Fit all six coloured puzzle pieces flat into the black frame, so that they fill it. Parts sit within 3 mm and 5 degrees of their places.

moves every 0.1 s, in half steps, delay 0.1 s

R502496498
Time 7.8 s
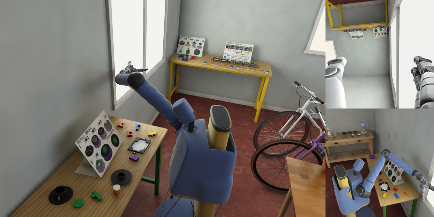C530 R450706802538507592409488539152t500408677i515590678m485590678e464664628

B499504500
B496513500
B491525500
B487537500
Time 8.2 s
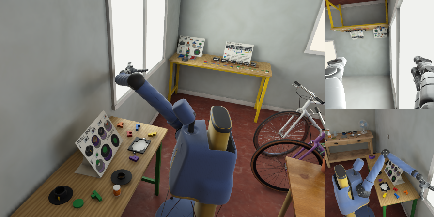C530 R450707799538508592409489539152t500408677i515590678m485590678e464664625

B485547501
B483554501
B481557500
B481558500
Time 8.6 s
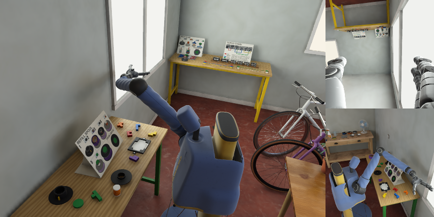C530 R457706773538507592409489539152t500408677i515590678m485590678e471664598

B482555501
B484548501
B487540500
R502500502 B491529500
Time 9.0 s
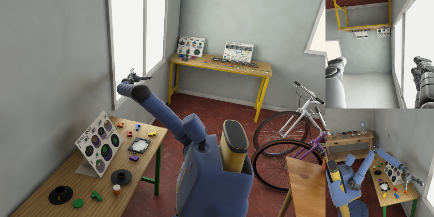C530 R462706753538507592408488539152t500408677i515590678m485590678e475664581

B495516501
hold
hold
hold
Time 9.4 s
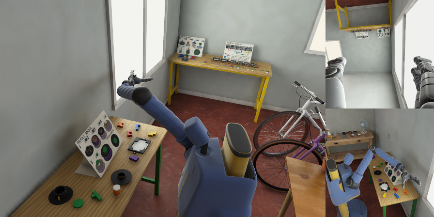C530 R463706748538507592408489538152t500408677i515590678m485590678e477664573

hold
hold
hold
hold
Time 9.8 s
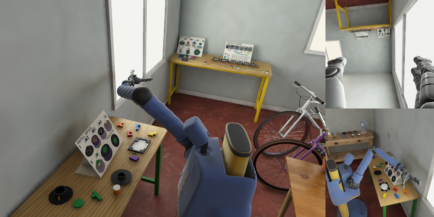C530 R463706747538507592408488538152t500408677i515590678m485590678e478664573

R502496498
R503490495
R503482495e495490505
R502474498e493480507
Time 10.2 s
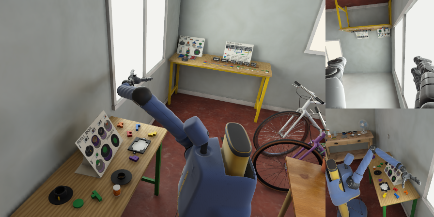C530 R463704747538507592408489538152t500408677i515590678m485590678e478663572

R502466498e491472510
R502460498e493466507
R504450497e495460507
R504444497e497460505
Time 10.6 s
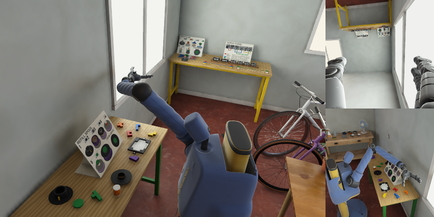C530 R463696748538507592408489539152t500408677i515590678m485590678e478655573

R504446497e497462505
R502454498e495464507
R502456498e493464507
R502456498e493464507
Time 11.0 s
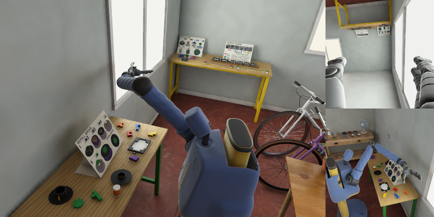C530 R463686748538507592408489539152t500408677i515590678m485590678e478646572

R501458496e493466507
R504460497e493466507
R504456497e493464507
R502452498e493462507
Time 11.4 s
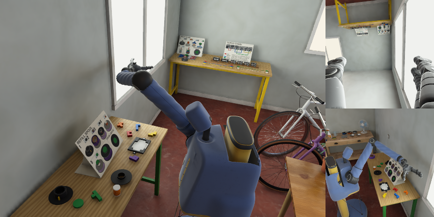C530 R463678748538507592408489539152t500408677i515590678m485590678e478639572

R501454496e493462507
R504456497e493464507
R504456497e493464507
R502456498e493462507
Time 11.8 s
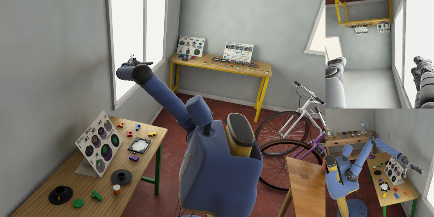C530 R463668748538507592408489539152t500408677i515590678m485590678e478628572

R502454498e493462507
R504454497e493464507
R503454495e495464507
R503458495e495464507
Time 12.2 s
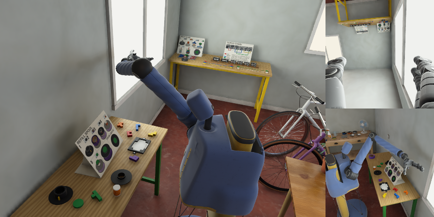C530 R463660748538507592408489539152t500408677i515590678m485590678e478621572

R504458497e493466507
R502458498e491466508
R502456498e493464507
R504456497e493464507
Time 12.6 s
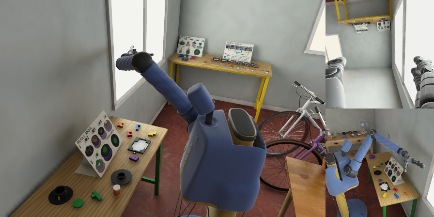C530 R463651748538507592408489538152t500408677i515590678m485590678e478612572

R504456497e493464507
R503460495e493464509
R501468496e491466510
R502476498e489478510
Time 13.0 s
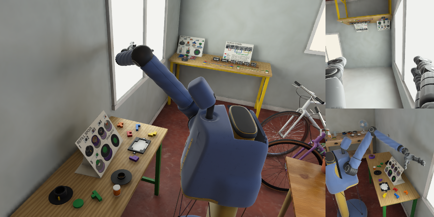C530 R463642747538507592408489538152t500408677i515590678m485590678e478601572

R504486497e491492510
hold
hold
hold
R503488495
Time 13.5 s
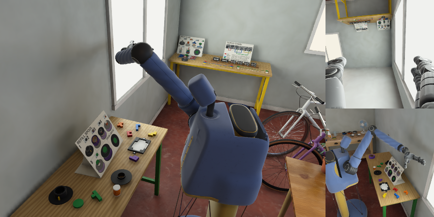C530 R463641748538507592408489539152t500408677i515590678m485590678e478599573

R502482498e493492507
R502474498e491480510
R504466497e491472510
R503458495e493468507
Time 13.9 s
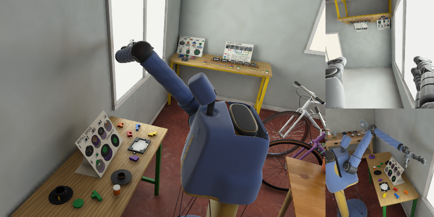C530 R463638748538507592408489538152t500408677i515590678m485590678e478596573

R503448495e495464507
R503444495e495462507
R504448497e495462507
R504454497e493464509
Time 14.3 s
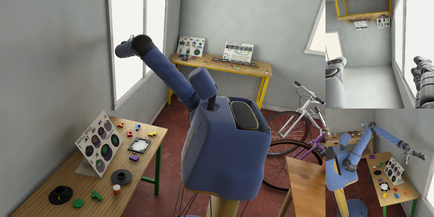C530 R463628747538507592408489539152t500408677i515590678m485590678e478588572

R502458498e491466510
R502458498e491466508
R503454495e493464507
R503456495e493464507
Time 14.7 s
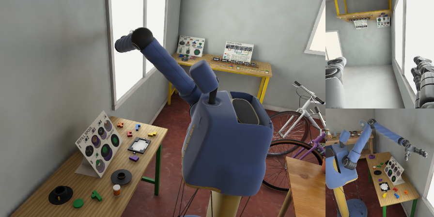C530 R463619748538507592408489539152t500408677i515590678m485590678e478579572

R503454495e493464509
R504456497e493466509
R504458497e491466510
R504456497e491464510
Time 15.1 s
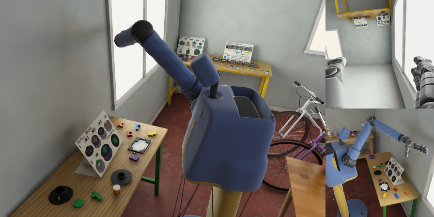C530 R463610748538507592408489539152t500408677i515590678m485590678e478570572

R501456496e491464510
R503456495e493464507
R503458495e491466510
R504456497e491464510
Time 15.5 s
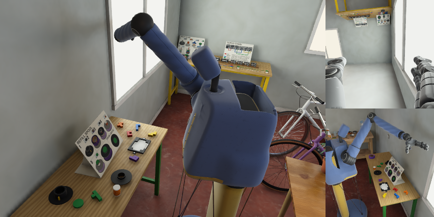C530 R463601748538507592408489539152t500408677i515590678m485590678e478561572

R504452497e493462509
R504452497e493464509
R503456495e493466507
R503458495e491466508
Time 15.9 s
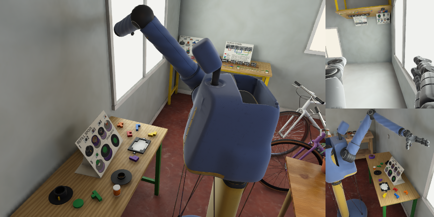C530 R463592748538507592408489539152t500408677i515590678m485590678e478552572

R503458495e491466510
R504458497e491466510
R504456497e491464510
R504458497e491464510
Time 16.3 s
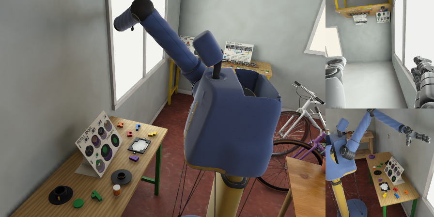C530 R463583748538507592408489539152t500408677i515590678m485590678e478543572

R503464495e490466512
R503474495e490476512
R503484495e491490510
hold
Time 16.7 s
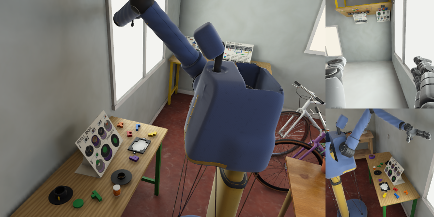C530 R463576748538507592408489539152t500408677i515590678m485590678e478534572

hold
R495506497506504487500t500502500i500498500m500498500
R489522496510508472500t500511500i500489500m500489500
R481536495512510464500t500512500i500488500m500488500
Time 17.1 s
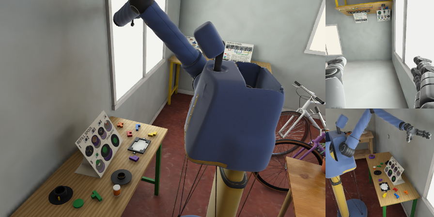C530 R463577748539505592409491539152t500409677i515590678m485590678e475537572

R481540493515512459500t500510499i500489499m500489499e403614516
R482542491517512455500t500508499i500490499m500490499e404626518
R486542490517512455500t500507500i500489500m500489500e410632519
R488542490517514457500t500506500i500488500m500488500e416640522
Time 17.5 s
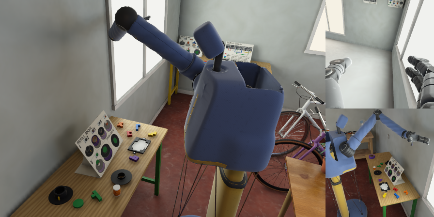C530 R458585747544483588413514547129t500423677i515574678m485574678e456559573

R486542490517514457500t500506500i500488500m500488500e423646527
R484544488519512454500t500507500i500488500m500488500e432650528
R482546489519512454500t500508500i500488500m500488500e442650530
R482546487519512456500t500509500i500489500m500489500e451654533
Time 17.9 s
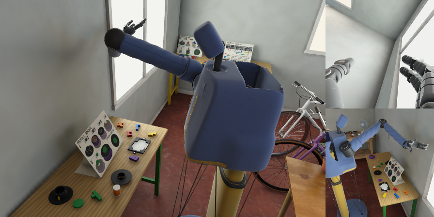C530 R453596745541455579428538559103t500432677i515558678m485558678e438594577

R484546487521512456500t500509500i500495500m500495500e459656535
R486546486521512454500t500509500i500497500m500497500e468656540
R486546486521512456500t500509500
R485548484521512456500t500501500i500497500m500497500
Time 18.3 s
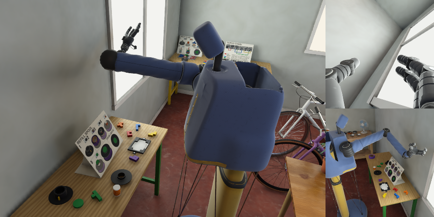C530 R449606742529433568449549570085t500443677i515550678m485550678e432625583

R483546483523510456500t500509499i500489499m500489499
R485546482523510456500t500502500i500499500m500499500e504646548
R485550482525512455500t500512499i500494499m500494499e512644551
R485548482527512455500t500500501i500505500m500505500e521646553
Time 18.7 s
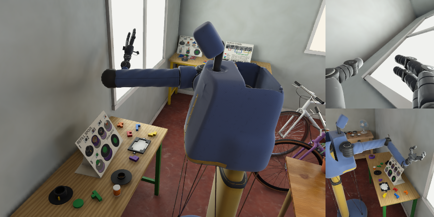C530 R445615739512418557469551580072t500449676i515544678m485544678e431647588

R485548482527510455500t500499500e529642552
R485546480525508457500i500505501m500505501e535634549
R487544480526508461500e546642543
R487542480526508463500e558650541
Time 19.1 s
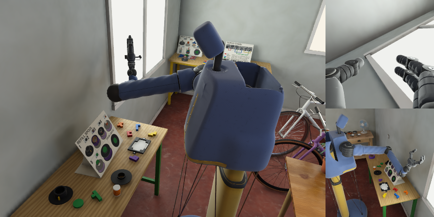C530 R439627735484409538493540592076t500450677i515549678m485549678e439683599

R487542480526508463500e568648541
R487542480527506465500e576640544
R488544480529506465500e585634549
R486546478529506465500e592628554
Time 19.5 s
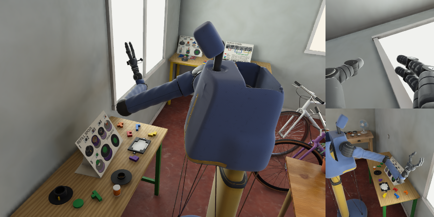C530 R435637731462410522507521598077t500450676i515549678m485549678e455713606

R486544478531506464500e599620559
R486546476532506462500e608612565
R486546474535504464500e615600570
R486548474536504464500e622590577
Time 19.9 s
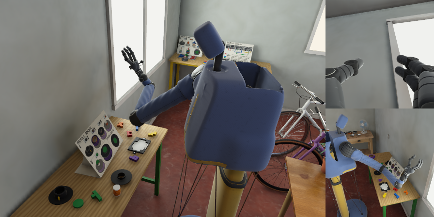C530 R431647727442419507514498599077t500450676i515549678m485549678e471732615

R485550472538502463500e627580582
R485552470540500463500e633568589
R485556468544500462500e640554598
R484560466548498462500e643538604
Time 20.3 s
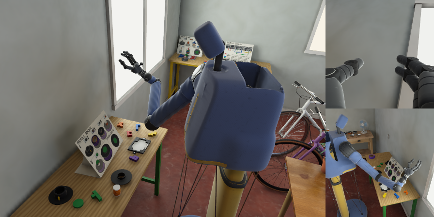C530 R426659720422438487511467594077t500450676i515549678m485549678e497750630

R482562464551496463500e643520614
R482566463555494463500e644502622
R481570459559490462500e639482629
R482574454562488461500e630458634
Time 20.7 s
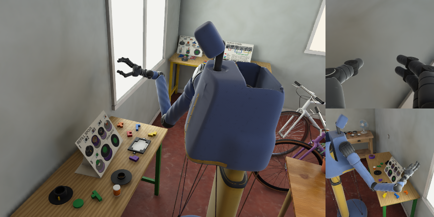C530 R421675712410471468495434575077t500450676i515549678m485549678e527756653

R484576452563484463500e615440633
R484576452563480465500e597422630
R488576451563476467500e576410625
R490576451562474471500e556400614
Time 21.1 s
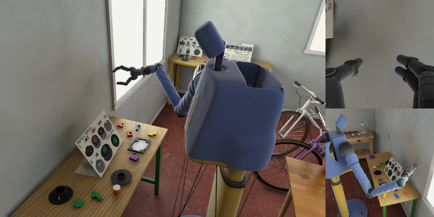C530 R417694702413514453467412535077t500450676i515549678m485549678e552745679

R494578450562470473500e540394607
R500578451561468474500e522392596
R505576455555466479500e509400580
R509572458550466482500e499408565
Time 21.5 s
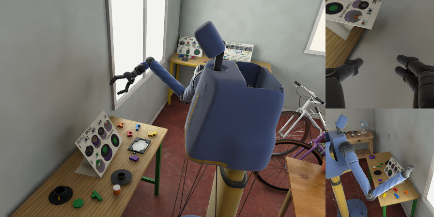C530 R416714691430552451448416485077t500450676i515549678m485549678e562725701

R512570462544468485500e500404563
R514564463538468488500e504394562
R521560466535468488500e504390558
R521556468533470490500e496396549
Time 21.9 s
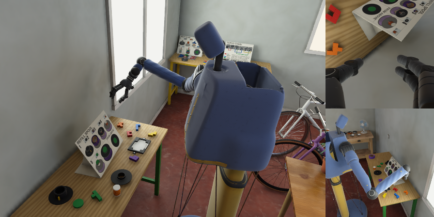C530 R419734682451577459448436443077t500450676i515549678m485549678e563698718

R521556470529470493500e488410538
R521556470525470494500e478428526
R522554472523470494500e475442518
R524554474521472492500e471458511
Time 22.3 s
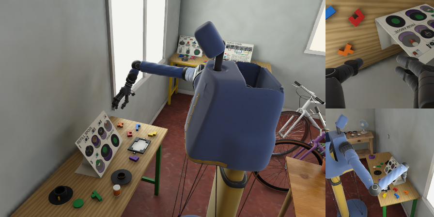C530 R424747676464587466459452422077t500450676i515549678m485549678e560684723

R526552475519472493500e470472505
R527550477519472493500e470480503
R527552477519472493500e467490499
R525552478521470492500e463502494
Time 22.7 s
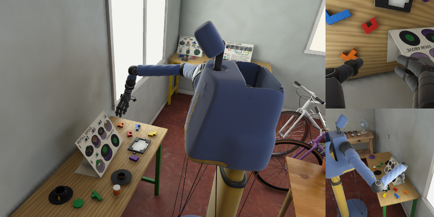C530 R429760672475593473475467409077t500450676i515549678m485549678e554677725

R523550480519470491500e460504492
R521550480519472491500e454500491
R519548483519470491500e454498491
R519546483519470491500e449500488
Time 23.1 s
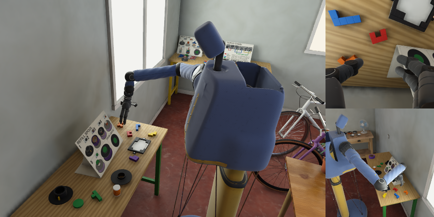C530 R435774668488598484498484401077t500450676i515549678m485549678e542676723

R518540487518472489500e447502487
R514536489518472489500e449504486
R511528492515478491500e455500487
R509522492513482494500e462494490
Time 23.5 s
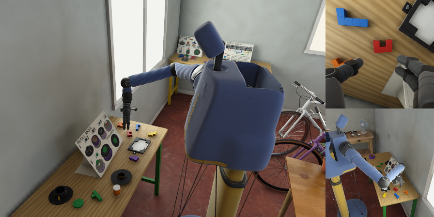C530 R438782666496600494517495402077t500450676i515549678m485549678e534677721

R506510497510488496500
hold
hold
hold
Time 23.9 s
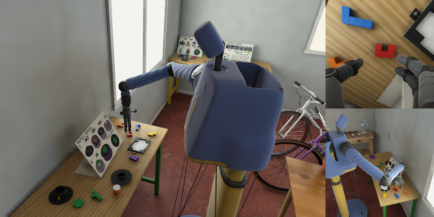C530 R439786666500600500525500403077t500450676i515549678m485549678e529676720

hold
hold
R503496493
R503494493
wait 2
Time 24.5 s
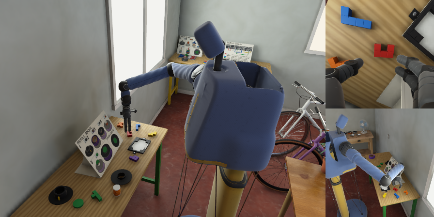C530 R439785665500600500525500403077t500450676i515549678m485549678e529676719

hold
R509504494t500502500i500499500m500499500e502496502
R517512491t500506500i500495500m500495500e503490504
R523522490t500502500i500498500m500498500e507490505
R525532490t500507499i500494499m500494499e509500503
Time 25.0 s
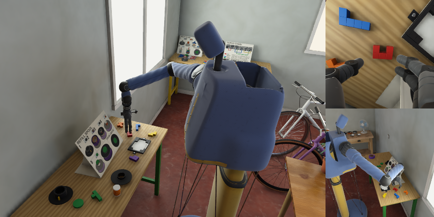C530 R441787664500600500525500403074t500452676i515548678m485548678e529675720

R519536493t500498500i500501500m500501500
R510534496
R502524498
R502514498i500501500m500501500
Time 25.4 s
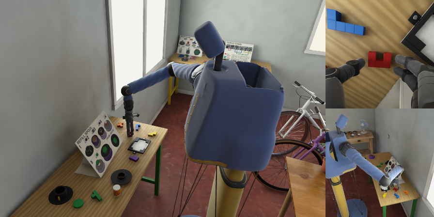C530 R444795663500600500525500403070t500453676i515546678m485546678e530676720

R502504498
hold
hold
Rt500504500i500496500m500496500
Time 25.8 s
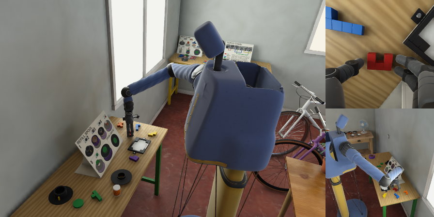C530 R444797663500600500525500403073t500452676i515547678m485547678e530677719

Rt500505500i500495500m500495500
Rt500505500i500495500m500495500
Rt500505500i500495500m500495500
Rt500505500i500495500m500495500
Rt500505500i500495500m500495500
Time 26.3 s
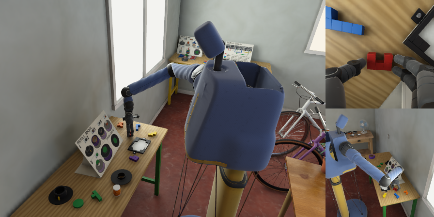C530 R444797663500600500525500403062t500457677i515542678m485542678e530677719

Rt500505500i500495500m500495500
Rt500502500i500498500m500498500
Rt500507499i500494499m500494499
Rt500513497i500490498m500490498
Rt500515496i500489497m500489497
R502490498t500515496i500488497m500488497
R504482497t500512497i500490498m500490498
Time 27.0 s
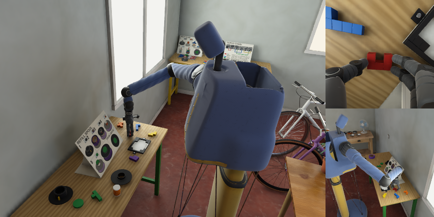C530 R444797663500600500525500403054t500461676i515538678m485538678e530677719

R504474497t500506499i500494499m500494499
R502466500t500505500i500495500m500495500
R502464500t500507499i500495500
R502472498t500509498i500494499m500494499
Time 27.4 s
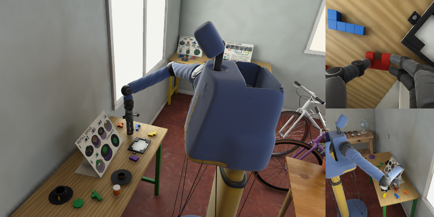C530 R445792663499600500525500403043t500467675i515533677m485532677e531675720

R502482498t500510498i500493499m500493499
Rt500511497i500492498m500492498
Rt500512497i500491498m500491498
Rt500513496
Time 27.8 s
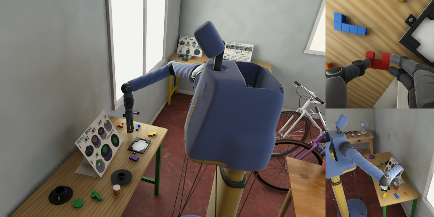C530 R445789663500600500525500403042t500467676i515532677m485532677e531674721

Rt500514496i500490498m500491498
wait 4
R502502498
R502508498
R502514498
R502518498
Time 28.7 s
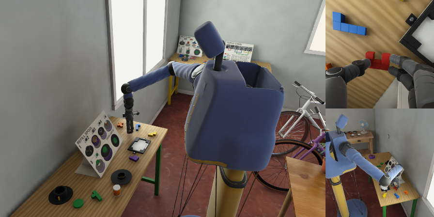C530 R445790663500600500525500403042t500467676i515532677m485532677e531674720

R502518498
R502516498
R502510498
R504506497t500511497i500493499m500493499
